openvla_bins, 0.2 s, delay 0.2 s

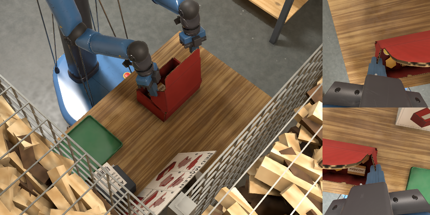R -28 -59 1787, 24 61 75, -37 77 -51, 2. L 137 -210 1881, 15 69 71, -90 40 -19, 2. Base. Camera 2503, 4 -48 -87

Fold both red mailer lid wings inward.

130 124 133 129 148 147 0 123 130 128 121 114 103 0 128 128 128
